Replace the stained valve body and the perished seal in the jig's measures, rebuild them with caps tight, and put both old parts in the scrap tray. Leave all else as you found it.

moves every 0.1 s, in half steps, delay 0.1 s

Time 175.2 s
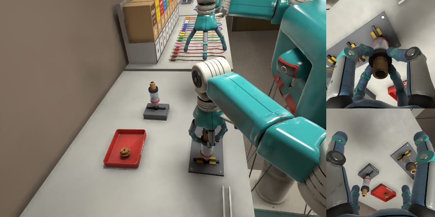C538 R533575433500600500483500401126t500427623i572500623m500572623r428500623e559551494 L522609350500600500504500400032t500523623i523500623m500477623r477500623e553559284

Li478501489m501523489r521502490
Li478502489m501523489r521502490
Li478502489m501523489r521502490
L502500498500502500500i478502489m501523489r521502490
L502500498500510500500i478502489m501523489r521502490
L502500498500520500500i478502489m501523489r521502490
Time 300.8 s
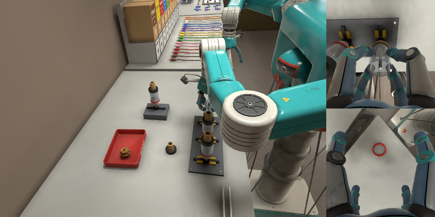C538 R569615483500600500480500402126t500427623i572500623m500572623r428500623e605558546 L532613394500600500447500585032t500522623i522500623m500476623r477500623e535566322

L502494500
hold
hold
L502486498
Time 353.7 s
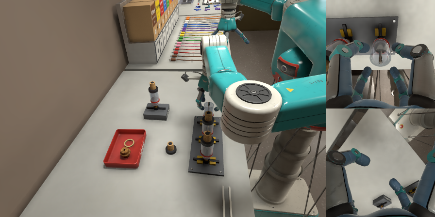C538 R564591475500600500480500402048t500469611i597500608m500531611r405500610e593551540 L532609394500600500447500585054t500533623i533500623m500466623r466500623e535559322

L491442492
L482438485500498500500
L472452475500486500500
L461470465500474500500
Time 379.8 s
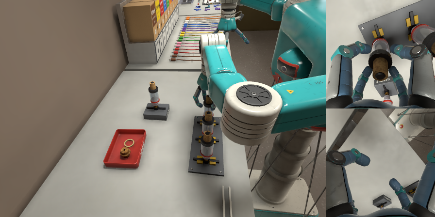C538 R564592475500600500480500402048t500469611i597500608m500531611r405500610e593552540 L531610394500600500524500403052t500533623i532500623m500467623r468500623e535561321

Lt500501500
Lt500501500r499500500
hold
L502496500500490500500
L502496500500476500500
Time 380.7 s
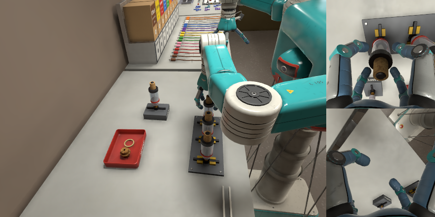C538 R564592475500600500480500402048t500469611i597500608m500531611r405500610e593552540 L532610394500600500560500420055t500534623i534500623m500465623r466500623e535560322

L502496500500410500500
L502496500500398500500
L502496498500392500500
L502496498500390500500
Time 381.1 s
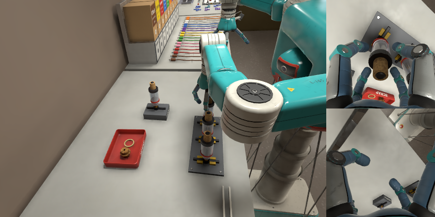C538 R564592475500600500480500402048t500469611i597500608m500531611r405500610e593552540 L532610394500600500598500480055t500534623i534500623m500465623r466500623e535560321

L502498500500392500500
L502498500500392500500
L502496500500392500500
L502496500500390500500
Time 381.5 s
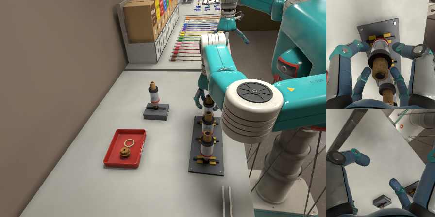C538 R564592475500600500480500402048t500469611i597500608m500531611r405500610e593552540 L532610394500600500583500556055t500534623i534500623m500465623r466500623e535560321

L502496498500390500500
L502496498500392502500
L500496500500392502500
L500498502500392500500e500492502
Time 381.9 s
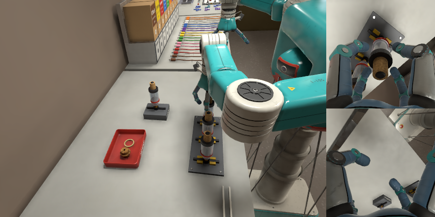C538 R564591475500600500480500402048t500469611i597500608m500531611r405500610e593552540 L532610394499600500516500599055t500534623i534500623m500465623r466500623e535559321

L502496500500392500500
L502496500500390500500
L502496500500390500500
L502496500500392500500
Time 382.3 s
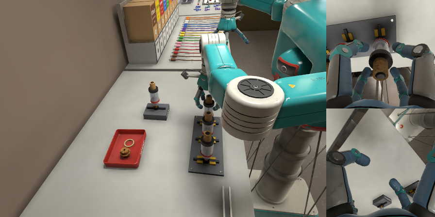C538 R564591475500600500480500402048t500469611i597500608m500531611r405500610e593552540 L532610394500600500439500580055t500534623i534500623m500465623r466500623e535558322

L502496500500392500500
L502498498500392500500
L502496498500392500500
L502496500500392500500
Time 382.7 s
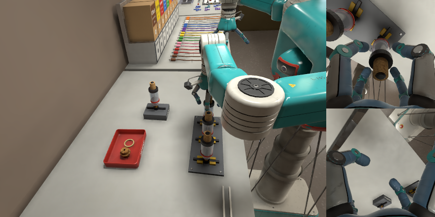C538 R564592475500600500480500402048t500469611i597500608m500531611r405500610e593552540 L532610394500600500401500512055t500534623i534500623m500465623r466500623e535557322

L502496500500390500500
L502498498500392500500
L502496498500402500500
L500496500498416500500
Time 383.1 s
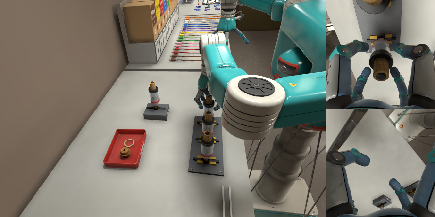C538 R564591475500600500480500402048t500469611i597500608m500531611r405500610e593552540 L532610394500600500421500439055t500534623i534500623m500465623r466500623e535557321

L500496500498430500500
L502496500500442500500
L502496498500456500500
L502496500500468500500
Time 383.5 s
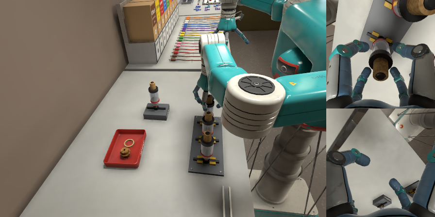C538 R564591475500600500480500402048t500469611i597500608m500531611r405500610e593552540 L532610394501600500455500411055t500534623i534500623m500465623r466500623e535557322

L502496500
L502496500500496500500
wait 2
Lt500492500i491500500m500508500r509500500
Lt500488500i488500500m500512500r512500500
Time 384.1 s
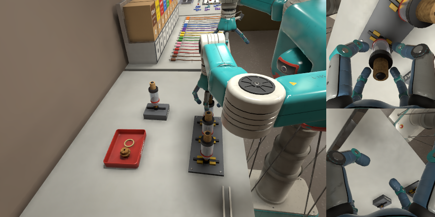C538 R564591475500600500480500402048t500469611i597500608m500531611r405500610e593552540 L532610394501600500461500408055t500534623i534500623m500466623r466500623e535556322

Lt500488500i487500500m500512500r512500500
Lt500495500i494500500m500507500r506500500
Li498500499m500501499r502500499
Lt500491496i486500494m500513495r514500494
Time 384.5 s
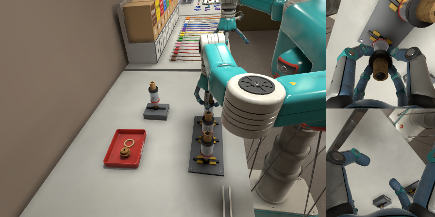C538 R564591475500600500480500402048t500469611i597500608m500531611r405500610e593552540 L532610394501600500461500408036t500524624i524500624m500475624r475500624e535556322

Lt500482491i475500486m500525487r526500486
Lt500477488i468500481m500532482r532500481
Lt500478488m500530482
hold
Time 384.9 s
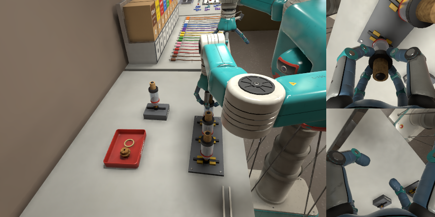C538 R564592475500600500480500402048t500469611i597500608m500531611r405500610e593552540 L532610394501600500461500408032t500522623i522500623m500477622r477500623e535557322

Li470500482
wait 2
L502496500500510502500
L502496500500524502500
L502496500500538500500
L502496500500550500500
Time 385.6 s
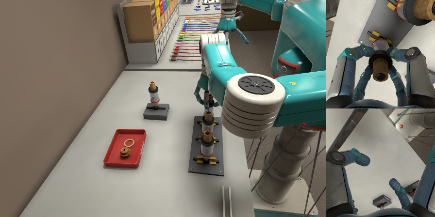C538 R564591475500600500480500402048t500469611i597500608m500531611r405500610e593552540 L532610394500600499451500413032t500522623i522500623m500477622r477500623e535557322

L502496500500564500500
L502496500500578500500
L500496498500592500500
L500496498500602500500e500496498
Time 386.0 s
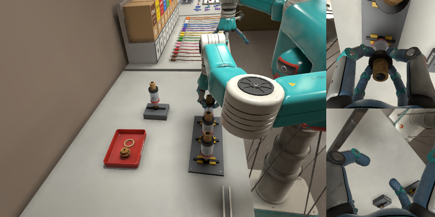C538 R564592475500600500480500402048t500469611i597500608m500531611r405500610e593552540 L532610394500600499414500448032t500522623i522500623m500477622r477500623e535557322

L502496500500608500500
L502496500500610500500
L504496501500610500500
L504496501500608500500
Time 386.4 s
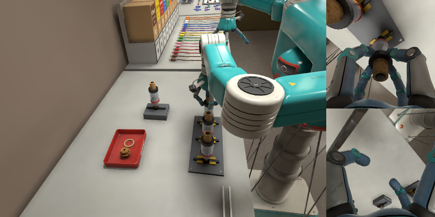C538 R564592475500600500480500402048t500469611i597500608m500531611r405500610e593552540 L531610394500600499403500525032t500522623i522500623m500477622r477500623e535557322

L504496501500608500500
L502496500500610500500
L502498500500610498500
L502498500500608498500
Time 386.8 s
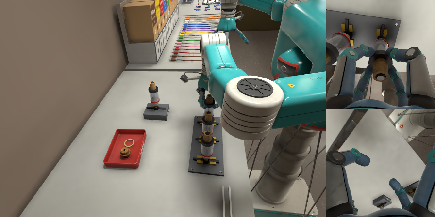C538 R564592475500600500480500402048t500469611i597500608m500531611r405500610e593552540 L532610394499600500451500587032t500522623i522500623m500477622r477500623e534558322

L502498498500608500500
L500498498500608500500
L500496498500610500500
L502496498500610500500
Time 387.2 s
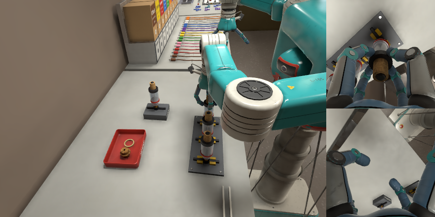C538 R564592475500600500480500402048t500469611i597500608m500531611r405500610e593552540 L531611394500600500529500596032t500522623i522500623m500477622r477500623e535559322

L502498498500608500500
L502498498500608500500
L502498500500608500500
L500498500500610500500
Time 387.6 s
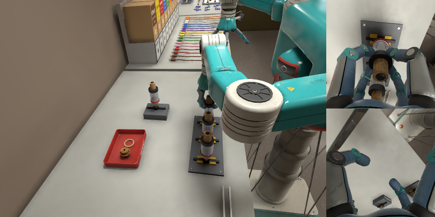C538 R564591475500600500480500402048t500469611i597500608m500531611r405500610e593552540 L532611394500600500589500545032t500522622i522500623m500477622r477500623e535560322

L500496498500610500500
L500496498500608500500
L500496500500608500500
L500496500500608500500
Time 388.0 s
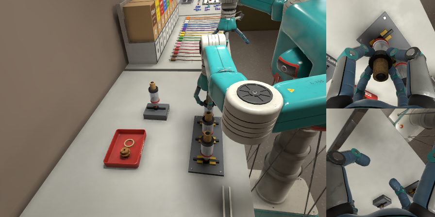C538 R564591475500600500480500402048t500469611i597500608m500531611r405500610e593552540 L532611394500600500594500467032t500522623i522500623m500477622r477500623e535561321

L502498500500598500500
L502498500500586500500
L502498500500572500500
L502496500500558502500
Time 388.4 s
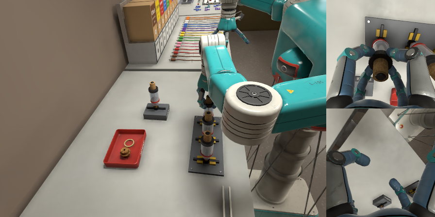C538 R564591475500600500480500402048t500469611i597500608m500531611r405500610e593552540 L532611394501600500552500414032t500522623i522500623m500477622r477500623e535561322

L502496500500544502500
L502496500500532500500
L502496500500516500500
hold
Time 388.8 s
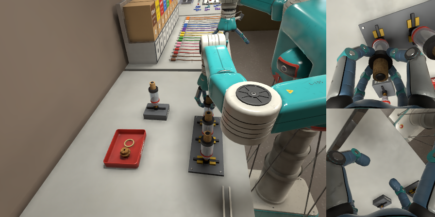C538 R564592475500600500480500402048t500469611i597500608m500531611r405500610e593552540 L532611394500600500524500403032t500522623i522500623m500477622r477500623e535561322

hold
L502496498500500500500t500489495i484500493m500516493r517500493
Lt500501500i499500500m500501500r501500500
Lt500501500i501500500m500499500r499500500
Lt500502500i502500500m500498500r498500500
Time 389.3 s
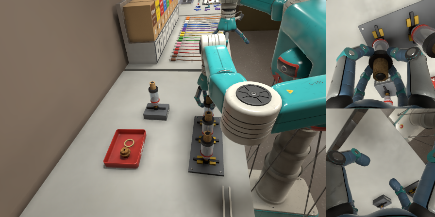C538 R564591475500600500480500402048t500469611i597500608m500531611r405500610e593552540 L532611394500600500524500403037t500524623i524500623m500474623r474500623e535561322

Lt500503500i503500500m500497500r497500500
Lt500508500i509500500m500492500r493500500
Lt500509500i509500500m500491500r492500500
Lm500494500
hold
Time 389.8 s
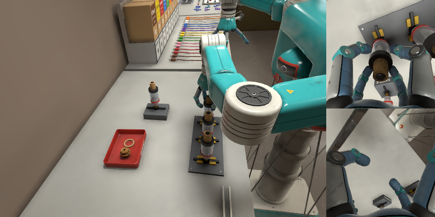C538 R564591475500600500480500402048t500469611i597500608m500531611r405500610e593552540 L532611394500600500524500403052t500533623i532500623m500467623r468500623e535561322

hold
Li501500500
hold
L500496500500494500500
L500496500500484500500
